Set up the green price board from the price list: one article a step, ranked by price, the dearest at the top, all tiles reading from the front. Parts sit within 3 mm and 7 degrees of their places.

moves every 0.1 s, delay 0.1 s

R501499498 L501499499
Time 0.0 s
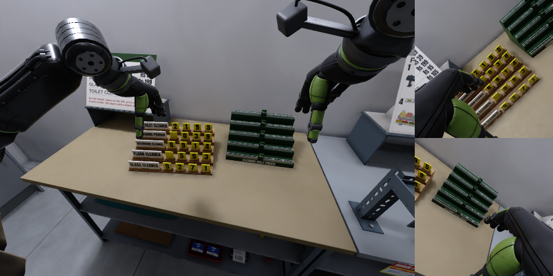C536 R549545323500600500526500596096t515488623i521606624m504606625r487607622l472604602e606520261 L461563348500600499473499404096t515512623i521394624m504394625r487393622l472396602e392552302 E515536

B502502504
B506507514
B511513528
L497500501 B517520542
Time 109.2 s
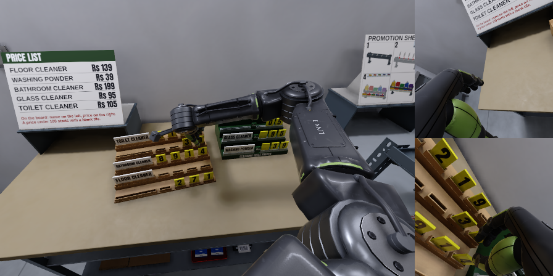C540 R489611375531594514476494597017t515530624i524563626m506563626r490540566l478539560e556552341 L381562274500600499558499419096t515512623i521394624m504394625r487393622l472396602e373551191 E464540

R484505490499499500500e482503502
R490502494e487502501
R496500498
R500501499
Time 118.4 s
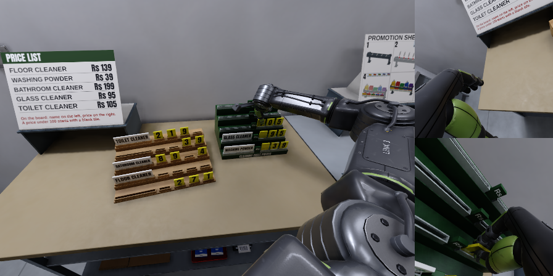C540 R561610409533594509503489599001t515537624i524551626m506554625r490543556l478542551e594556322 L381562274500600499558499419096t515512623i521394624m504394625r487393622l472396602e373551191 E464540

Rt500499500i500501500m500501500
R501498498t500497500i501505502m500503500
R501496498t501495500i501507502m500505500
R500488498t501495500i500512500m500506500r500499502l500500502
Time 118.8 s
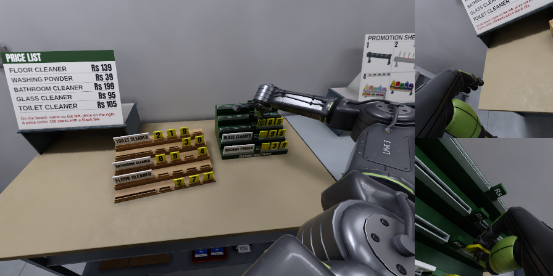C540 R561610409533594509503490599005t514534625i524552626m506556625r490543556l478542551e594556322 L381562274500600499558499419096t515512623i521394624m504394625r487393622l472396602e373551191 E464540

R498478498t501497500m500504500r500498506l501498505
R485472496t500501500i500505498r500498504l500499503
R469473493t500501500i500503499m500502500r500498506l501498505
R449479491500499500500m500502500r500499505l500499504
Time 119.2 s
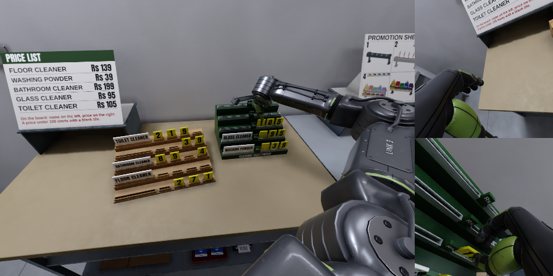C540 R557601408533594509503489599015t515531625i524562626m506561625r490541560l478540555e593555322 L380561274500600499558499419096t515512623i521394624m504394625r487393622l472396602e372551191 E464540

R437486489500498501500t500499500e469488522
R429491489499496502500l500500502e464487523
R429492490499495503500r500500501e462488521
R429494490499493505500e459490520
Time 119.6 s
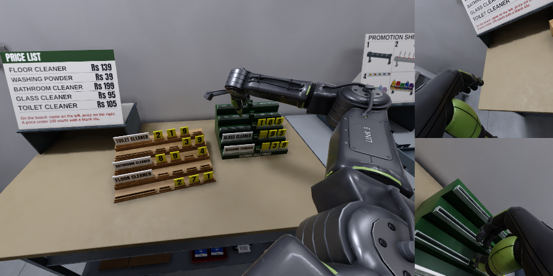C540 R530596404531595510499490599017t515531625i524563625m506563625r490540565l478539559e582551330 L381561274500600499558499419096t515512623i521394624m504394625r487393622l472396602e373551191 E464540

R430495490499492505500
R430496488498492505500
R431499486498493504500
R429500485499494504500e449497511
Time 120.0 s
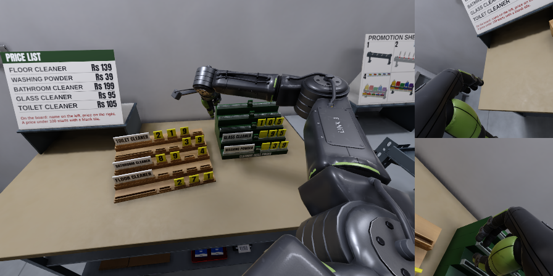C540 R504595401524596511490492599017t515531625i524563625m506563625r490540566l478539559e564547338 L381561274500600499558499419096t515512623i521394624m504394625r487393622l472396602e373550191 E464540

R431502484499494504500e448498508
R431502483499495503500e446499504
R432504482499496503500e444500500
R432505482500496502500
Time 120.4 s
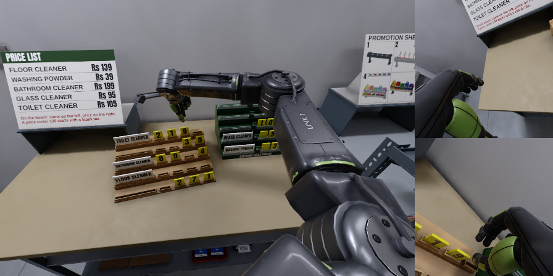C540 R469596393518598510481493598017t515531625i524563625m506563625r490540566l478539559e543547342 L381561274500600499558499419096t515512623i521394624m504394625r487393622l472396602e373550191 E464540

R434506482500497502500
R438505483500497502500
R444506484500498502500
R453506486500498502500e453507482
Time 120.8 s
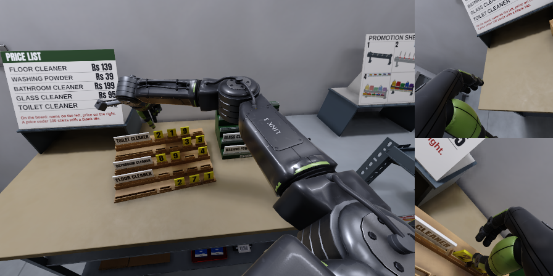C540 R445598387516598510477494597017t515531625i524563625m506563625r490540566l478539559e518549338 L381561274500600499558499419096t515512623i521394624m504394625r487393622l472396602e374550191 E464540

R462505488e460505481
R471504491
R478504493
R487503496500499501500
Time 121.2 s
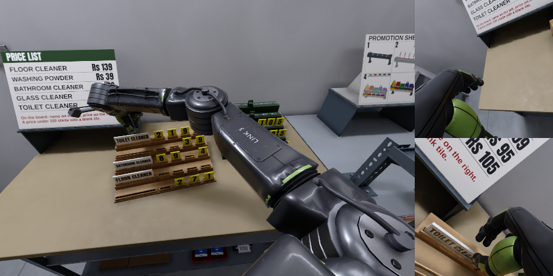C540 R426602382515598510476494597017t515531625i524563625m506563625r490540566l478539559e500551331 L381561274500600499558499419096t515512623i521394624m504394625r487393622l472396602e374550191 E464540

R493501498
R498500499
hold
hold
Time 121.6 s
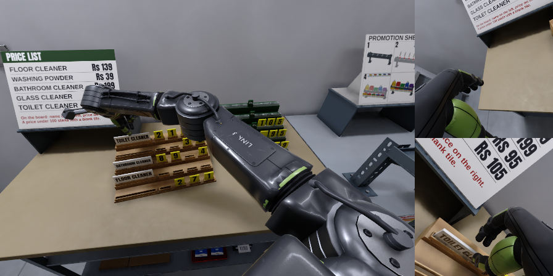C540 R422602381514599510475494597017t515531625i524563625m506563625r490540566l478539559e495553328 L381561274500600499558499419096t515512623i521394624m504394625r487393622l472396602e374550191 E464540

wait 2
R503499500
hold
R503499500
hold
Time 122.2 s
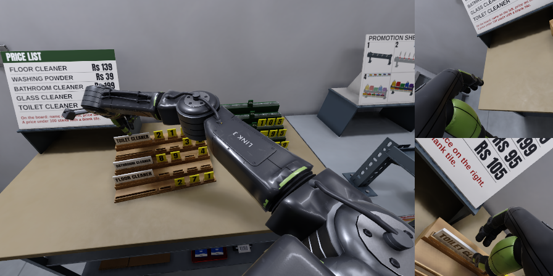C540 R422603381514599510475494597017t515531625i524563625m506563625r490540566l478539559e496553328 L381561274500600499558499419096t515512623i521394624m504394625r487393622l472396602e374550191 E464540

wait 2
R502505500
R502511501
R502514500500500499500
R502513499
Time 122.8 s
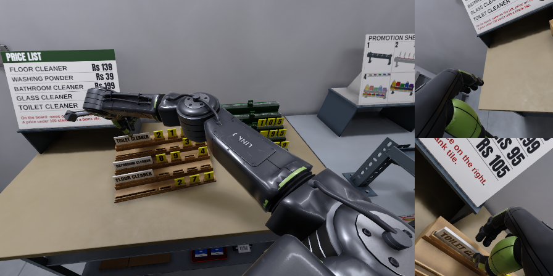C540 R422605382514599510475494597017t515531625i524563625m506563625r490540566l478539559e496554328 L381561274500600500558499419096t515512623i521394624m504394625r487393622l472396602e374550191 E464540

R502511499500500500500
R502507500t500506500i500495500m500495500
R502502500
R501500499i500495500m500494500
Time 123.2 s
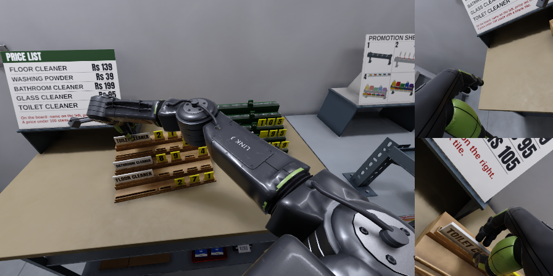C540 R423610381515598510475494597017t515531625i524563625m506563625r490540566l478539559e495557328 L381561274501600499558499419096t515512623i521394624m504394625r487393622l472396602e374550191 E464540

Rt500505500i500495500m500494500
Rt500505500i500495500m500494500
Rt500505500i500495500m500494500
Rt500502499i500498500m500498499
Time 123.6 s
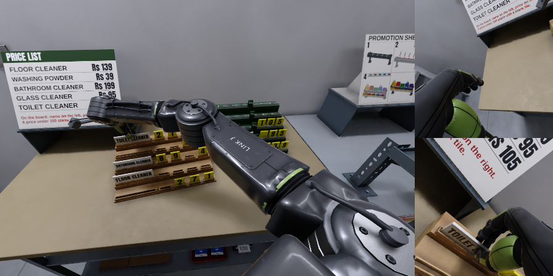C540 R422610381515598510475494597003t515537625i524555626m506555626r490540566l478539559e495557328 L381561274500600499558499419096t515512623i521394624m504394625r487393622l472396602e374550191 E464540

Rt501507497i499498498m500497497r500500499
Rt501512496i499496498m500496497r500500497l501500497
Rt501512496
R502497499m499495498r500500497
